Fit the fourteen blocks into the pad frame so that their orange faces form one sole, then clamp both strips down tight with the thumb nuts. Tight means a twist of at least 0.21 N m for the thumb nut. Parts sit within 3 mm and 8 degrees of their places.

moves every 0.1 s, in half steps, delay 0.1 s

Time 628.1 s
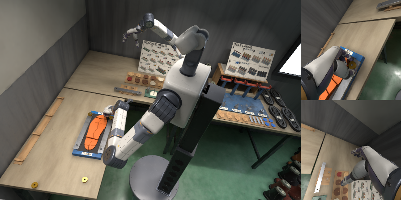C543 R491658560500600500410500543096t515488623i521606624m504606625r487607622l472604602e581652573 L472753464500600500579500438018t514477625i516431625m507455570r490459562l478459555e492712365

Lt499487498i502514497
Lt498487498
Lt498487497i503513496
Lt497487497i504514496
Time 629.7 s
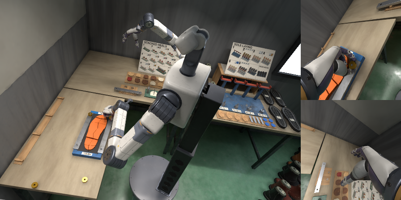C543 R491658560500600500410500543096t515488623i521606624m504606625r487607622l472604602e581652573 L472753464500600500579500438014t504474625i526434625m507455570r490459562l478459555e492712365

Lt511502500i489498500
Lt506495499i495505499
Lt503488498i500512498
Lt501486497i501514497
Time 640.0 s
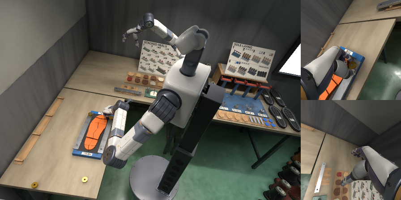C543 R491658560500600500410500543096t515488623i521606624m504606625r487607622l472604602e581652573 L472753464500600500578500438014t514474624i516435625m507455570r490459562l478459555e492712365

Lt497487497i503513496
Lt497486497i505514496
Lt497485497
Lt497484497i504515496
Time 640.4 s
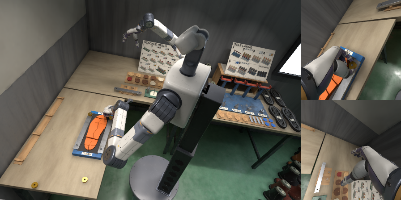C543 R491658560500600500410500543096t515488623i521606624m504606625r487607622l472604602e581652573 L472753464500600500579500438012t509473625i521435625m507455570r490459562l478459555e492712365

Lt498484498i502515496
Lt500484498i501516496
Lt502484498
Lt497498500i503502500
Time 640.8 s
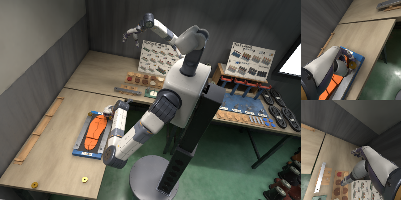C543 R491658560500600500410500543096t515488623i521606624m504606625r487607622l472604602e581652573 L472753464500600500579500438006t501468625i529440625m507455570r490459562l478459555e492712365

Lt496501500i504499500
Lt497502500i502497500
Lt502505500i497495500
Lt509508500i490492500
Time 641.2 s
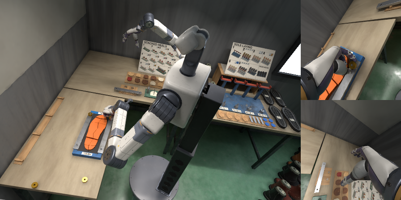C543 R491658560500600500410500543096t515488623i521606624m504606625r487607622l472604602e581652573 L472753464500600500579500438007t497469625i532440625m507455570r490459562l478459555e492712365

Lt514508500i486493500
Lt514504499i488497499
Lt508498499i493503499
Lt504491498i498509498
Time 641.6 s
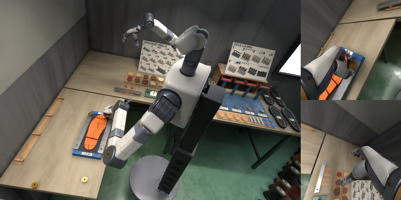C543 R491658560500600500410500543096t515488623i521606624m504606625r487607622l472604602e581652573 L472753464500600500579500438018t513477624i517432625m507455570r490459562l478459555e492712365

Lt502487498i501513498
Lt499487498i502514497
Lt498487498
Lt497487497i503513496
Lt497486497i504514496
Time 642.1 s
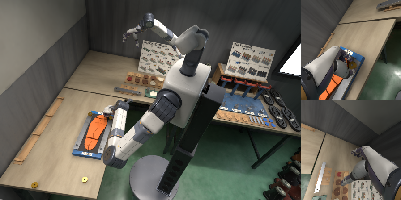C543 R491658560500600500410500543096t515488623i521606624m504606625r487607622l472604602e581652573 L472753464500600500579500438014t513474625i516434625m507455570r490459562l478459555e492712365

Lt497485497i505514496
Lt497484497i505515496
Lt498483498i503516496
Lt500484498i501516496
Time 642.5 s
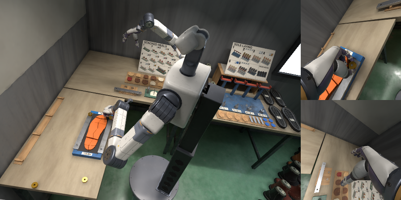C543 R491658560500600500410500543096t515488623i521606624m504606625r487607622l472604602e581652573 L472753464500600500579500438010t505471624i525437625m507455570r490459562l478459555e492712365

Lt502485498
Lt497498500i502503500
Lt496501500i503499500
Lt496502500i504498499
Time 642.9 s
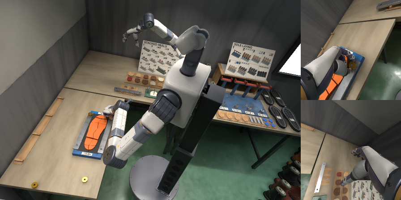C543 R491658560500600500410500543096t515488623i521606624m504606625r487607622l472604602e581652573 L472753464500600500579500438005t500468624i530440626m507455570r490459562l478459555e492712365

Lt500504500i501496499
L500502500t507507500i494493500
Lt513508500i487492500
Lt515506500i486495500
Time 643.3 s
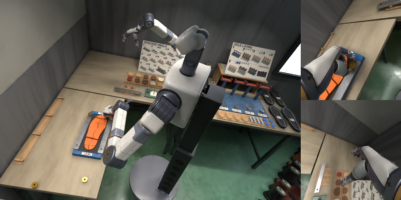C543 R491658560500600500410500543096t515488623i521606624m504606625r487607622l472604602e581652573 L472754464500600500579500438013t502473625i528434625m507455570r490459562l478459555e492712365

Lt510501500i490500500
Lt505493499i496507499
Lt502487498i500513498
Lt501486497i501513497
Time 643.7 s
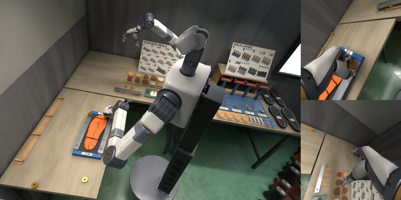C543 R491658560500600500410500543096t515488623i521606624m504606625r487607622l472604602e581652573 L472754464500600500579500438014t514474624i515434625m507455570r490459562l478459555e492712365

Lt498488497i502513497
Lt497488497i503513496
Lt497487497i505513496
Lt497486497i505513496
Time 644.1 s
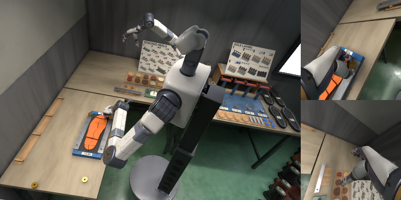C543 R491658560500600500410500543096t515488623i521606624m504606625r487607622l472604602e581652573 L472754464500600500579500438013t511473624i518436625m507455570r490459562l478459555e492712365

Lt497485498i504514497
Lt498485498i503514496
Lt499484498i502514496
Li500514496
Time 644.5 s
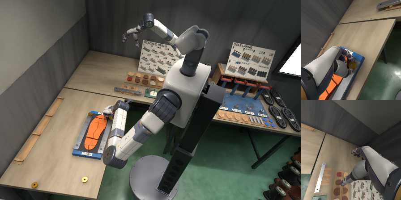C543 R491658560500600500410500543096t515488623i521606624m504606625r487607622l472604602e581652573 L472754464500600500579500438007t503469624i526439625m507455570r490459562l478459555e492712365

Lt503486498i498514496
Lt496500500i503501500
Lt495502500i504498500
Lt497504500i502496500
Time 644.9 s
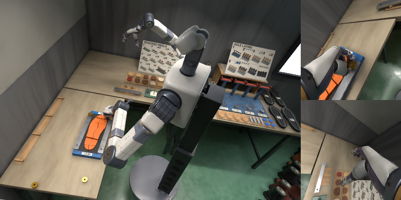C543 R491658560500600500410500543096t515488623i521606624m504606625r487607622l472604602e581652573 L472754464500600500579500438005t498468624i531441625m507455570r490459562l478459555e492712365

Lt504506500i497494500
Lt511508500i490492500
Lt515507500i486493500
Lt512504500i488497500
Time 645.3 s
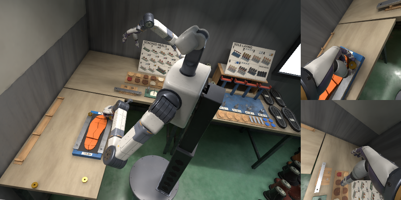C543 R491658560500600500410500543096t515488623i521606624m504606625r487607622l472604602e581652573 L472754464500600500579500438017t508476624i522432625m507455570r490459562l478459555e492712365

Lt507497499i494504499
Lt503489498i499511498
Lt502486498i501514498
Lt499488498i502513497
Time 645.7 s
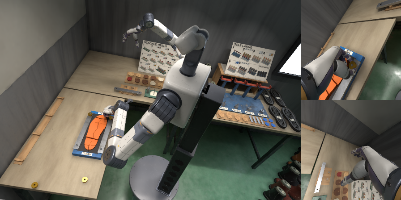C543 R491658560500600500410500543096t515488623i521606624m504606625r487607622l472604602e581652573 L472754464500600500579500438013t515473624i515435625m507455570r490459562l478459555e492712365

Lt498488498
Lt497488497i503512496
Lt496487497i504513496
Lt496486497i505513496
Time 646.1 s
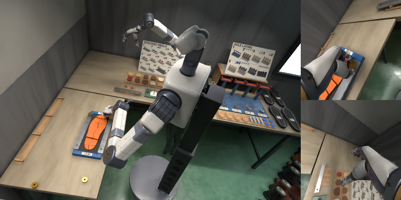C543 R491658560500600500410500543096t515488623i521606624m504606625r487607622l472604602e581652573 L472754464500600500579500438012t511473624i518436625m507455570r490459562l478459555e492712365

Lt497485498i504514497
Lt498484498i503514496
Lt500484498i501514496
Lt502485498i499514496
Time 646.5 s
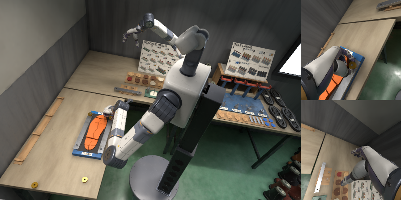C543 R491658560500600500410500543096t515488623i521606624m504606625r487607622l472604602e581652573 L472754464500600500579500438006t502469624i527440625m507455570r490459562l478459555e492712365

Lt497498500i503502500
Lt495501500i504499500
Lt496502500i504498500
Lt501505500i499495500
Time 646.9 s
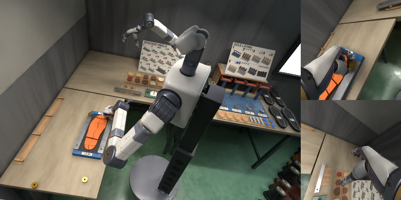C543 R491658560500600500410500543096t515488623i521606624m504606625r487607622l472604602e581652573 L472754464500600500579500438006t497469624i532440625m507455570r490459562l478459555e492712365

Lt508508500i492493500
Lt514508500i486492500
Lt514506500i486495500
Lt509499499i492501499
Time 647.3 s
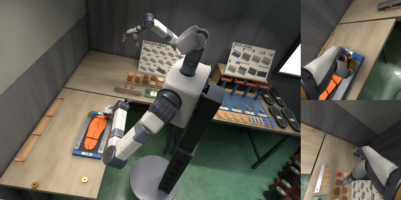C543 R491658560500600500410500543096t515488623i521606624m504606625r487607622l472604602e581652573 L472754464500600500579500438019t511477625i518431625m507455570r490459562l478459555e492712365

Lt505492498i498509498
Lt502487498i501514498
Lt499487498i502513497
Lt498488498
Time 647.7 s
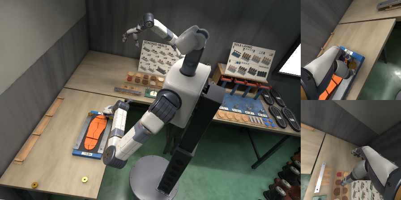C543 R491658560500600500410500543096t515488623i521606624m504606625r487607622l472604602e581652573 L472754464500600500579500438013t514473624i516435625m507455570r490459562l478459555e492712365

Lt498488497i503512496
Lt497487497i503513496
Lt497486497i504513496
Lt497485498i504514497
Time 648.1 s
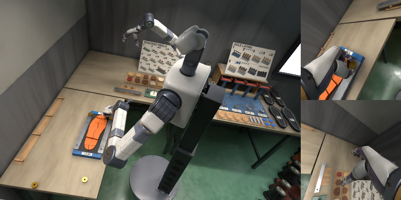C543 R491658560500600500410500543096t515488623i521606624m504606625r487607622l472604602e581652573 L472754464500600500579500438012t510473624i520436625m507455570r490459562l478459555e492712365

Lt498484498i504514496
Lt499484498i502515496
Lt501484498i500515496
Lt497497500i503503500
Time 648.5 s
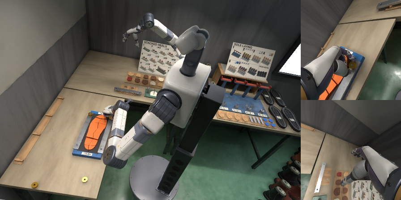C543 R491658560500600500410500543096t515488623i521606624m504606625r487607622l472604602e581652573 L472754464500600500579500438005t502468625i528440625m507455570r490459562l478459555e492712365

Lt496500500i503500500
Lt496502500i504498500
Lt499503500i501497500
Lt505506500i495493500
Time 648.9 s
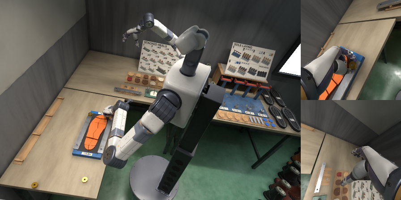C543 R491658560500600500410500543096t515488623i521606624m504606625r487607622l472604602e581652573 L472754464500600500579500438007t497469625i532440625m507455570r490459562l478459555e492712365

Lt512508500i488492500
Lt515507500i485494500
Lt511502499i489499499
Lt506495499i495506499
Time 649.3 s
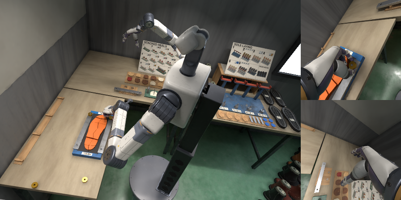C543 R491658560500600500410500543096t515488623i521606624m504606625r487607622l472604602e581652573 L472754464500600500579500438018t513477625i517432625m507455570r490459562l478459555e492712365

Lt503488498i500512498
Lt502486498i502513498
Lt499488498i502513497
Lt498488497i503513496
Lt497487497i503513496
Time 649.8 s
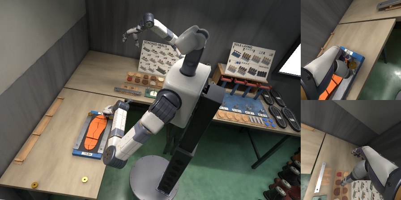C543 R491658560500600500410500543096t515488623i521606624m504606625r487607622l472604602e581652573 L472754464500600500578500438013t514473625i516435625m507455570r490459562l478459555e492712365

Lt496486497i504513496
Li504514496
Lt497484498i504514496
Lt498484498i502515496
